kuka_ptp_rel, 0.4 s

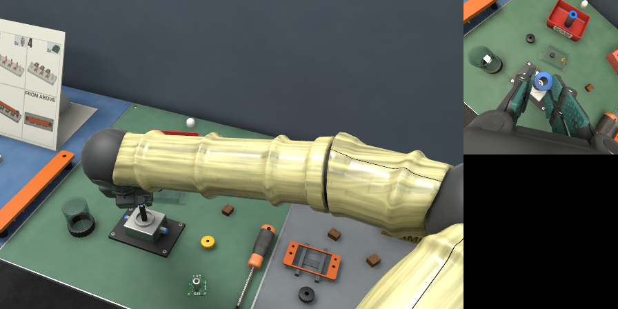R joints 115 42 66 122 -107 -63 -107, 721 -82 962, 48 11 -87, 20 -98 -1, 27. Torso joints 575. Camera 156 -339 1613, 72 9 -68, 12 -99 -1

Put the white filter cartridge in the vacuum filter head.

PTP_REL {A1 -0.71, A2 -0.16, A3 -0.36, A4 0.02, A5 -1.05, A6 0.35, A7 0.58}
GRIP(0.0)
